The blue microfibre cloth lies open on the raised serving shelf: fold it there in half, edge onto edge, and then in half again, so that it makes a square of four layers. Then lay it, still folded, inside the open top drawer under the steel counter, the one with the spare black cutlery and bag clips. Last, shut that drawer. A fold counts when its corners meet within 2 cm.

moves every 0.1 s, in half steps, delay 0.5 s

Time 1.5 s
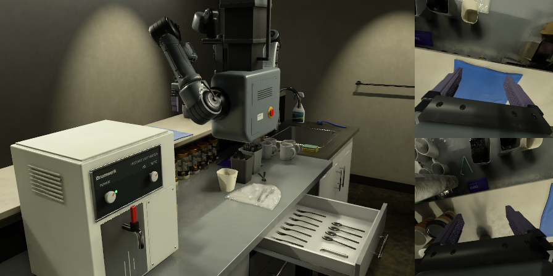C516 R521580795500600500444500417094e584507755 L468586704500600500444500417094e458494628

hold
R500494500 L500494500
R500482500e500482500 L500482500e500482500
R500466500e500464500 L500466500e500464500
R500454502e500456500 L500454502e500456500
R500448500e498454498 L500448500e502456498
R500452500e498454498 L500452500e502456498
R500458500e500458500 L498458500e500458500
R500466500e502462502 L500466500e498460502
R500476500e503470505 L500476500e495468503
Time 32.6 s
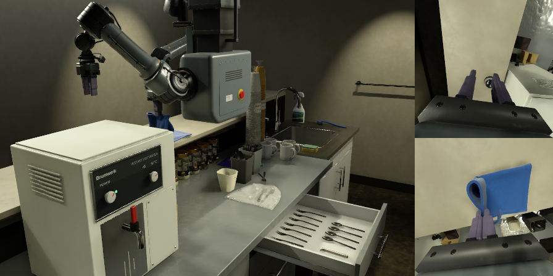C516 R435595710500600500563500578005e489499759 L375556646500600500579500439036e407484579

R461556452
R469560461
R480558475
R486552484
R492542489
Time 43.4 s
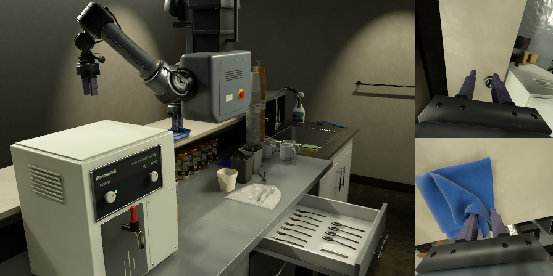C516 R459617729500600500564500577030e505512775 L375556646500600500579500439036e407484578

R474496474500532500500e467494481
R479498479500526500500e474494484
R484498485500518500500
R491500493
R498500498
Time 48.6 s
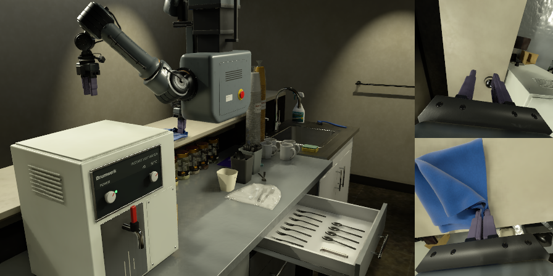C516 R463622727491599489563515576006e518523782 L375556646500600500579500439036e407484578

R464446460511502492500e425444446
R460448456505502495500e445452451
R459450453
R457454449
R455462447
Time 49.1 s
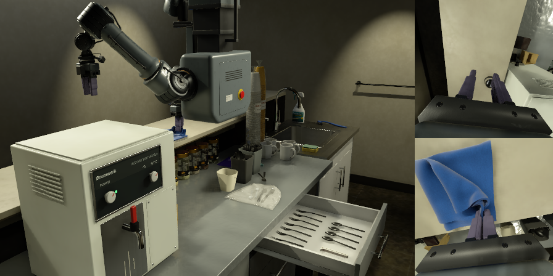C516 R460617723495600494565507576006e508517778 L375556646500600500579500439036e407484579

R454468444
R454474442
R456482443e453484446
R464488456
R474490470
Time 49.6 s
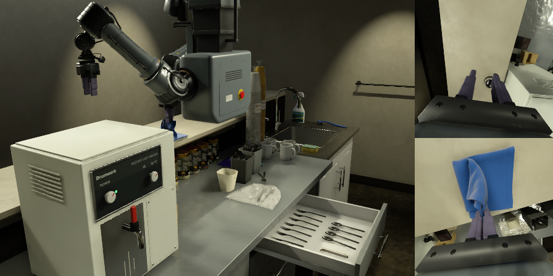C516 R448602709500600500566500575006e490504762 L375556646500600500579500439036e407484579

R488496484
R497500495
hold
hold
hold
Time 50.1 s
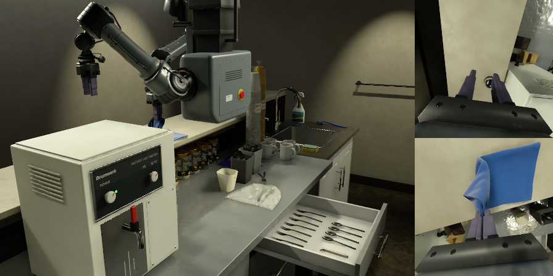C516 R437596696500600500566500575006e480501752 L375556646500600500579500439036e407484579

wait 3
R508502513502500498500
R516506531
R524510544
R528514553
R532524553
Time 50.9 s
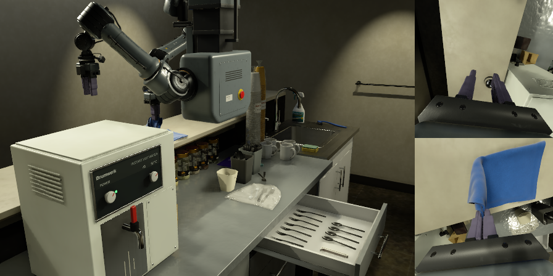C516 R436596694500600499566501575006e479501750 L375556646500600500579500439036e407484579

R535534550
R534542544
R531544539502502500500e522520528
R527544532e519518523
R526542530e517522523
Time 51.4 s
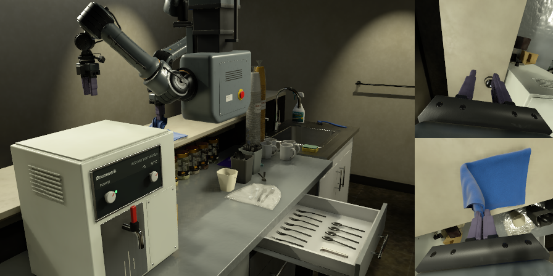C516 R442599705500600500566500575006e484503757 L375556646500600500579500439036e407484578

R524538528e518522525
R524534526e517520521
R522528526
R521520523
R517516521
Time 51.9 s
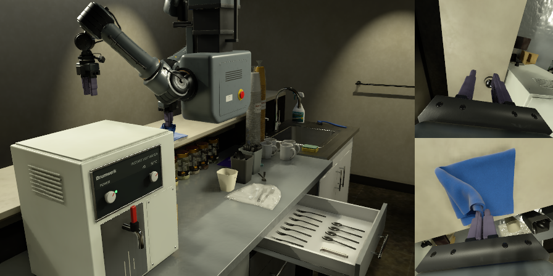C516 R450610716500600501567499574006e492509766 L375556646501600500579500439036e407484578

R514512516
R509506509
hold
hold
R500500500
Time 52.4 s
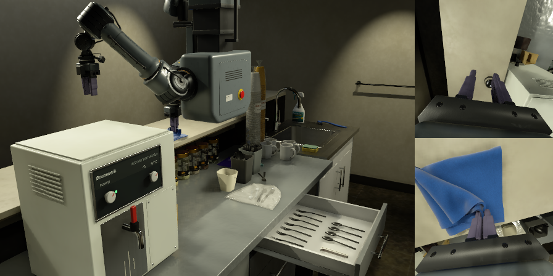C516 R457618723500600501567499574006e498515773 L375556646500600500579500439036e407484578

hold
R505502505500498500500
R511504510
R509502509498500500500
hold
R500500500
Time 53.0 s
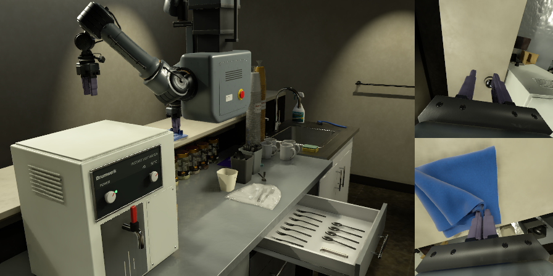C516 R458619724500600501567499574006e499516774 L375556646500600500579500439036e407484578

hold
hold
R498488500
R498476498502500500500
R499470496
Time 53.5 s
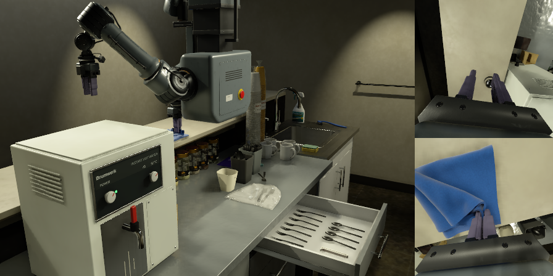C516 R459620726500600500566500575006e502516775 L375556646500600500579500439036e407484578

R497468493
R497470495
R496476497
hold
R500496500
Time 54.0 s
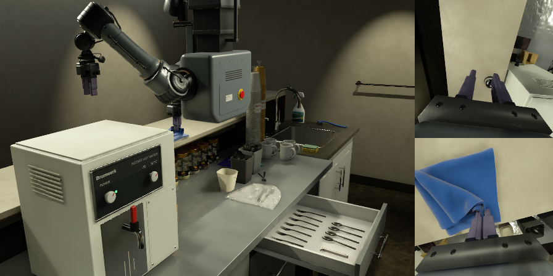C516 R459616725500600500566500575006e503515775 L375556646500600500579500439036e407484578

hold
R500500500
R500502500
R500512502e496500499
R501524506e496508501
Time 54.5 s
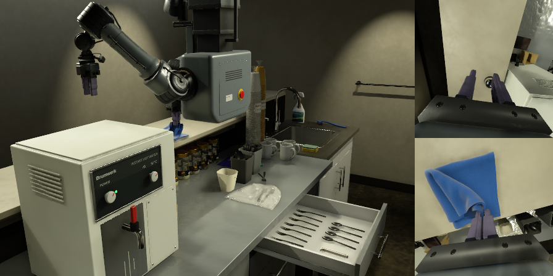C516 R458610724500600500566500575006e504511774 L375556646500600500579500439036e407484578

R503532507e495516505
R503534507
R503530507
R503524505
R502514502
hold
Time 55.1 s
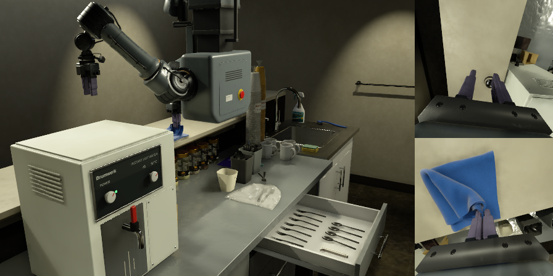C516 R458614725500600500566500575006e503512774 L375556646500600500579500439036e407484578

hold
R493488493
R484474483
R476464474
R471456465
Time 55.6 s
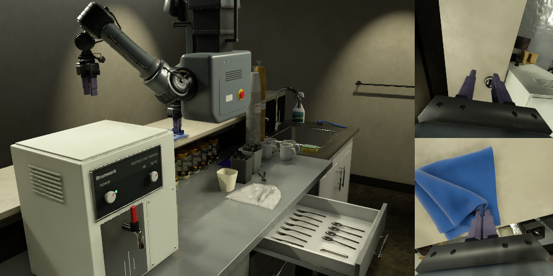C516 R459620726500600500566500575006e502516775 L375556646500600500579500439036e407484579

R466452460498502500500
R464454458e469466465
R464456456
R462458454
R461464454
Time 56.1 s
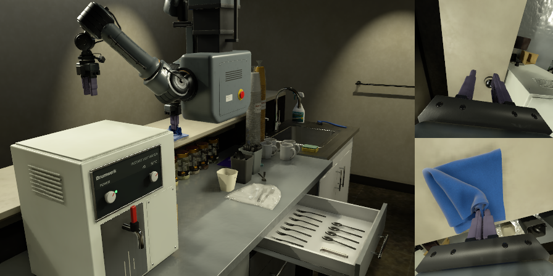C516 R455614722500600500566500575006e499513773 L375556646500600500579500439036e407484579

R459468451
R461474452
R464480456
R471486465
R481492477
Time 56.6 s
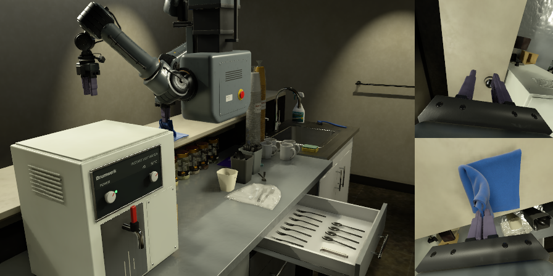C516 R444601709500600500567500574006e489504762 L375556646500600500579500439036e407484579

R498500500
R517506523
R532510541e534498529
R541514549
R543518551
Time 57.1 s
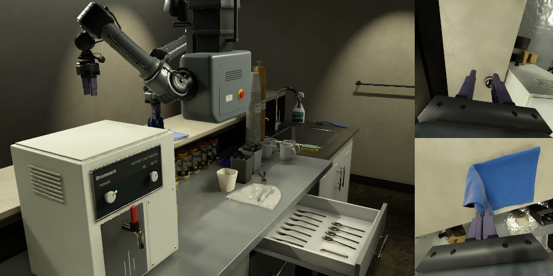C516 R436596699500600500567500574006e481502753 L375556646500600500579500439036e407484579

R539522548
R536526544
R532530539
R531530535
R527526532
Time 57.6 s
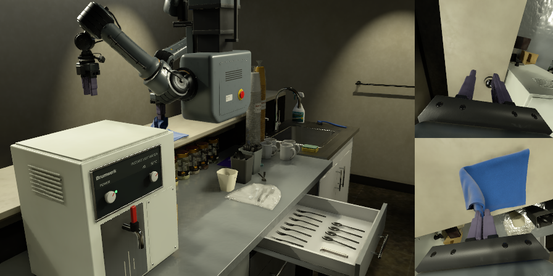C516 R442598707500600499567501574006e487502759 L375556646500600500579500439036e407484578

R522524528
R521524523
R519526519e515508510
R516528517
R510530514502500500500
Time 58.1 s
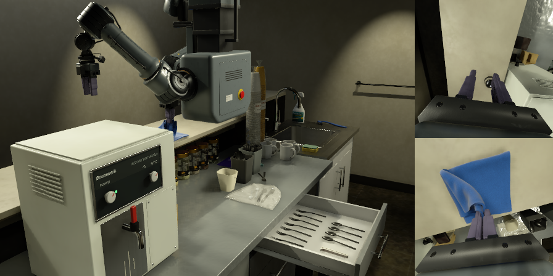C516 R452606718500600499567501574006e497508769 L375556646500600500579500439036e407484578

R508532511
R507530509
R507526507
R503516505
hold
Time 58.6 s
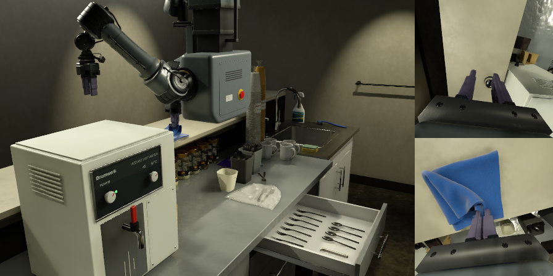C516 R457613724500600499567501574006e502512773 L375556646500600500579500439036e407484578

hold
hold
R497488495
R495476491
R494468489
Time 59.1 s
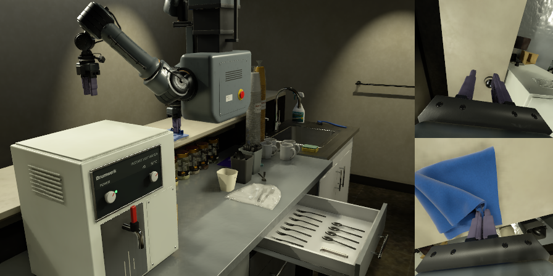C516 R458620726500600500567500574006e502516775 L375556646500600500579500439036e407484579

R494468489500498498500
R493472491
R493478493
R497488495
R500498498
R503512505
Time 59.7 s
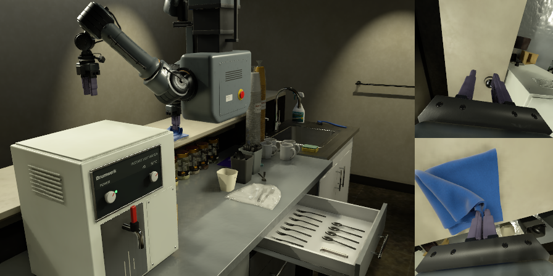C516 R457614724500600500567500575006e501513773 L375556646500600500579500439036e407484579

R507522509
R510530512
R512534514e505516509
R510530512e503512507
R507522509
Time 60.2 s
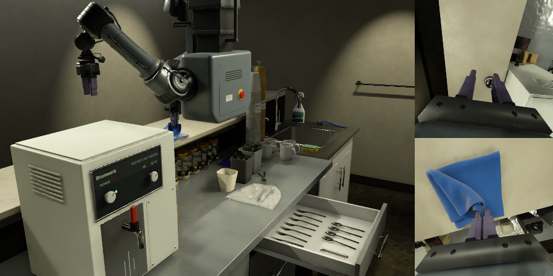C516 R456611723500600500566500575006e501511772 L375556646500600500579500439036e407484579

R503512505
hold
hold
hold
R500500500500500500524
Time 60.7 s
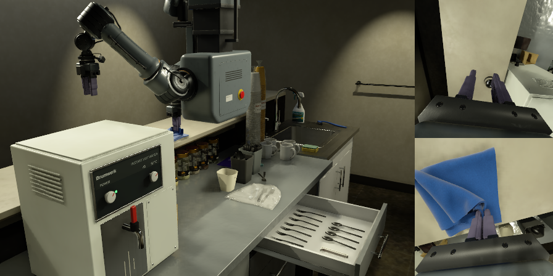C516 R459619726500600500566500575006e502516775 L375556646500600500579500439036e407484579

hold
hold
hold
hold
hold
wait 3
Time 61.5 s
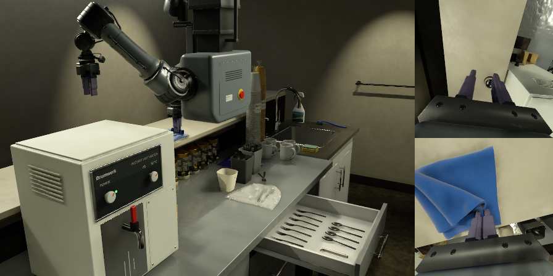C516 R459620726500600500566500575017e502516775 L375556646500600500579500439036e407484578

hold
R500496500
R500480500
R500464500500502500500
R493452491500508500500
R485450478500514500500
R475466462500524500500
R469486451500532500500e450484470
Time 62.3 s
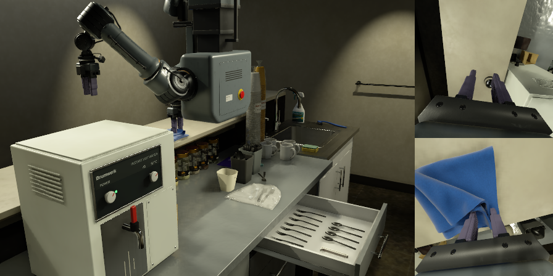C516 R459620726500600500566500575030e502516775 L375556646500600500579500439036e407484578

R466496446500534500500e444488467
R467498451500532500500
R474498460498526500500
R480498471500518500500
R490500484500510500500
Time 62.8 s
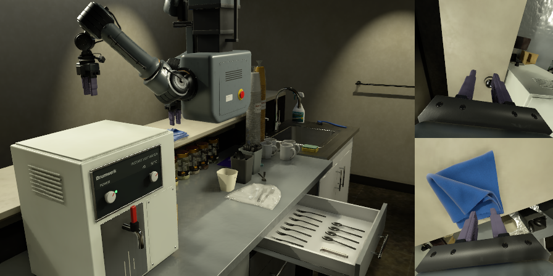C516 R456608721500600500574500567030e501510772 L375556646500600500579500439036e407484579

hold
hold
hold
hold
R509500509497494504506
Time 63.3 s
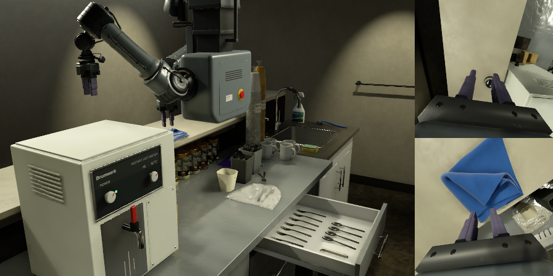C516 R448608710500600500589500545030e488509764 L375556646500600500579500439036e407484579

R515500520495486507500
R524502530495478509500
R529502535492474511500
R533502537490472511500
R535502538490472513500
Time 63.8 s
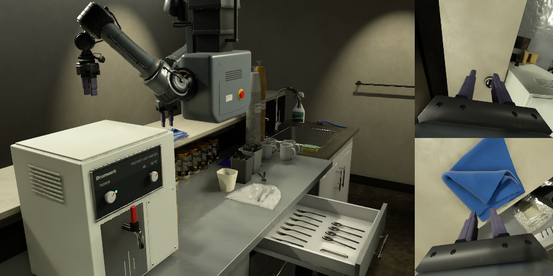C516 R448608709500600500590501544030e488509764 L375556646500600500579500439036e407484578

R536506540492472513500e598524537
R538514542492474511500e597526529
R534526540495484507500e578536522
R529540535498494502500
R519542521500498500500
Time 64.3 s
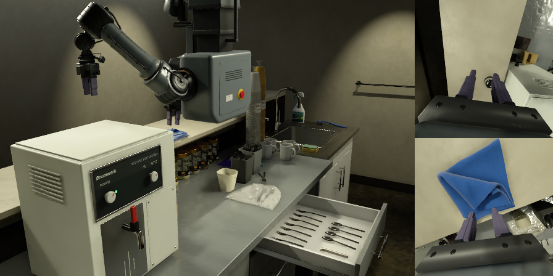C516 R455608718491599491577513563036e505513775 L375556646501600500579500439036e407484578

R509538509
R501534504
R500528502
R500516500
hold
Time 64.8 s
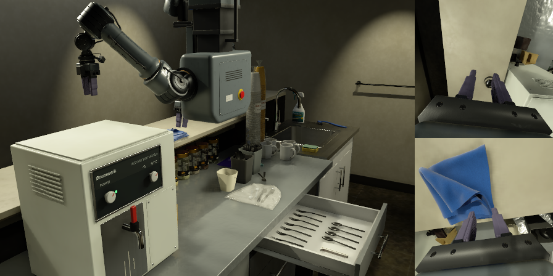C516 R465615728486598484565521573036e528521783 L375556646501600500579500439036e407484578

hold
hold
R500500500500500500492
hold
hold
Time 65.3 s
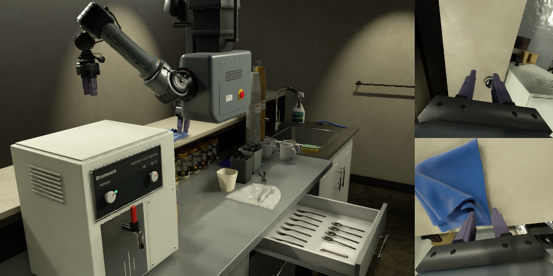C516 R465622729486598485565521573036e527526784 L375556646500600500579500439036e407484579

hold
R500500500500500500492
hold
R500500500500500500492
hold
R500500500500500500495
hold
R500500500500500500497
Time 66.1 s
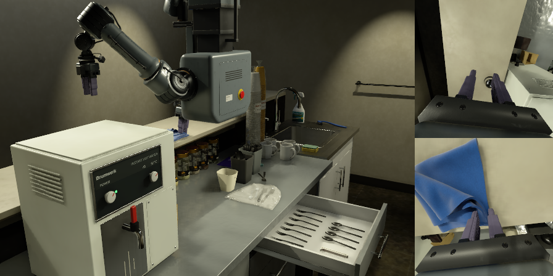C516 R465622729486598485565521573020e527526784 L375556646500600500579500439036e407484578

hold
hold
hold
hold
hold
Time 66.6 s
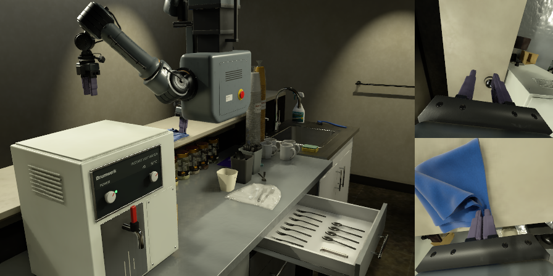C516 R465622729486598485565521573004e527526784 L375556646500600500579500439036e407484578

R499486494
R498472490
R496464485
R496460483e495470493
R496464485
R498474490
R499486494
R500496498
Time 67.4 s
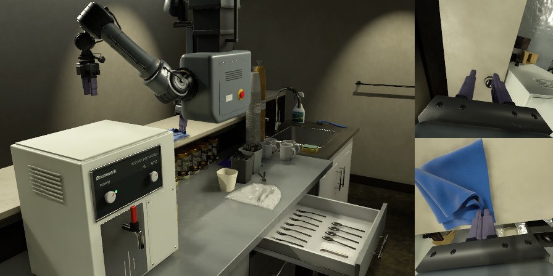C516 R465618727486598485565521573004e526524783 L375556646500600500579500439036e407484578

R501512504
R505526509
R509532509
R513536510
R511532510
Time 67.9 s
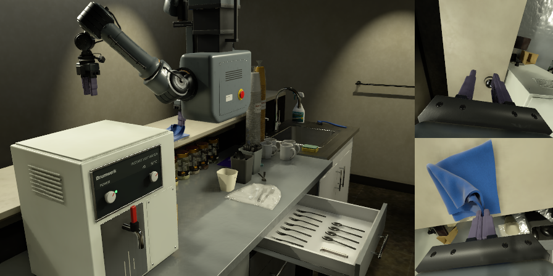C516 R464611724486598485565521573004e526519782 L375556646500600500579500439036e407484578

R507524507
R503512505
R502504502
hold
hold
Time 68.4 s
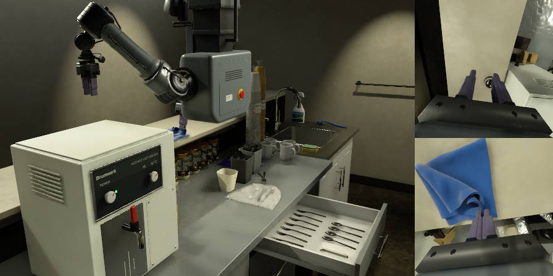C516 R466618726486598485565521573004e527524783 L375556646500600500579500439036e407484578

R500500500500500500522
hold
hold
hold
hold
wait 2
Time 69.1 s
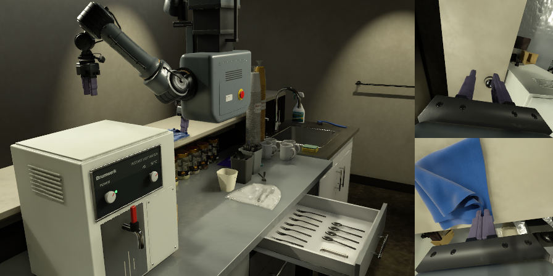C516 R467621728486598485565521573004e528526784 L375556646500600500579500439036e407484578

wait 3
R500496500
R500482500
R498466500
R493454493500504498500e495466491
R486450486503508496500e476456486
R474464474505516493500e437456478
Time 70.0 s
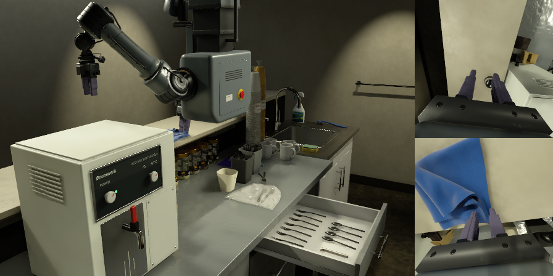C516 R467621728486598485565521573026e528526784 L375556646500600500579500439036e407484578

R464484460508524489500
R459494453508526487500
R459496453508526487500
R460496456508526489500
R462496458507526491500
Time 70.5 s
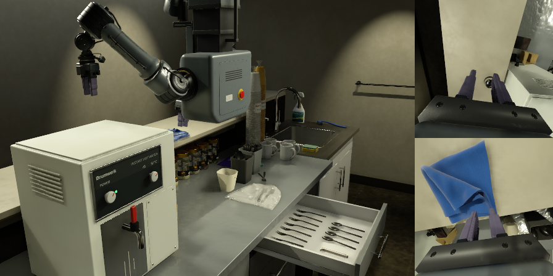C516 R465611726486598486567519571026e527519782 L375556646500600500579500439036e407484578

R469498467507520491500
R479500477505514493500e455488465
R488498486
R497498495500502500500
R500500500
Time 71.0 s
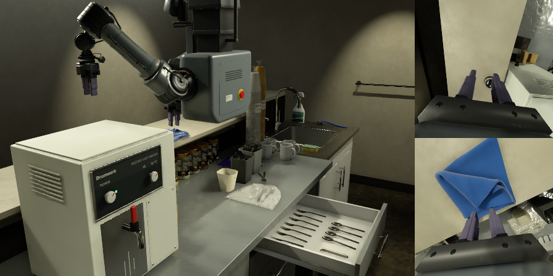C516 R453608713496600497585505552026e494510769 L375556646500600500579500439036e407484579

hold
R500500500500498500516
R499502504500492500500
R497502510500482500500
R494504513500472500500
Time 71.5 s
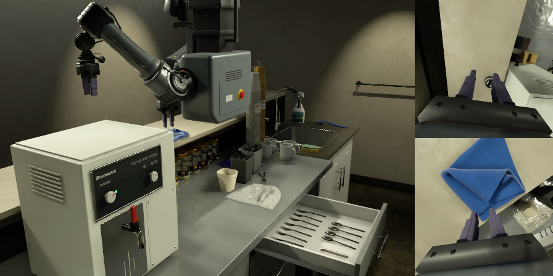C516 R449608709500600500590500544026e488509764 L375556646500600500579500439036e407484579

R494504515500466500500
R493506517500464500500
R493506519500462500500
R493504517500462500500
R493504517500462502500e508494503
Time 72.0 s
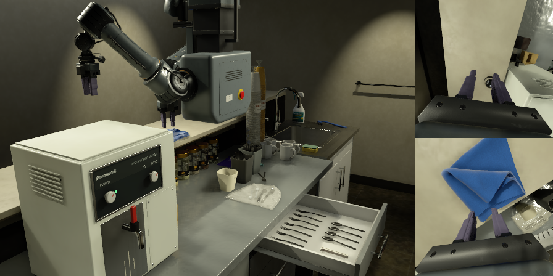C516 R449608710500600500587500550042e489509764 L375556646500600500579500439036e407484579

R493508517500462502500e508494503
R493512517500462500500
R494522515500466500500
R494532511500474500500
R499536506500486500500
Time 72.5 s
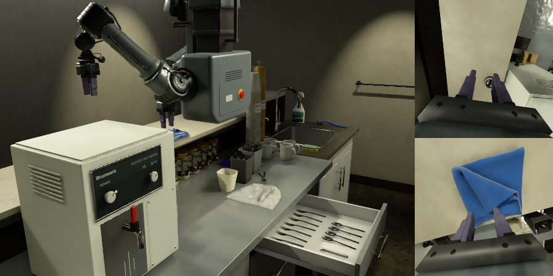C516 R447610714500600500564500577042e490509766 L375556646500600500579500439036e407484579

R500530502
R500518500
hold
R500500500
hold
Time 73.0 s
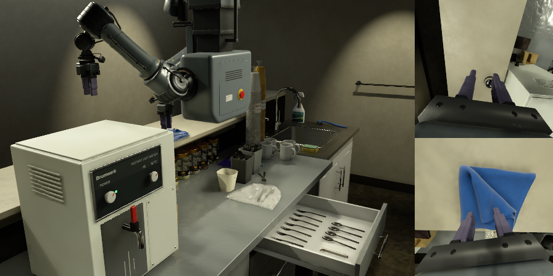C516 R446615719500600500536500593042e490511766 L375556646500600500579500439036e407484578

R500500500500500500492
hold
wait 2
R500500500500500500492
hold
R500500500500500500492
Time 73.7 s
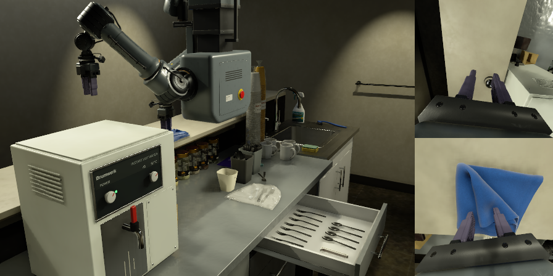C516 R446619719500600500534500594042e489513767 L375556646500600500579500439036e407484578

hold
R500500500500500500492
hold
R500500500500500500495
hold
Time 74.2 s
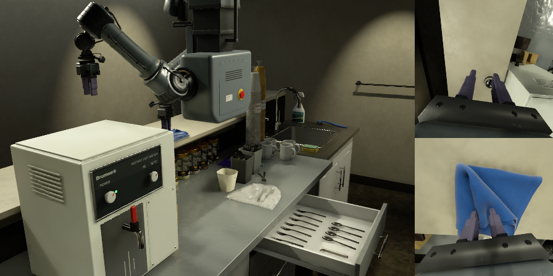C516 R446619719500600500534500594026e489513767 L375556646500600500579500439036e407484578

R500500500500500500497
hold
hold
hold
R499488506500490500497
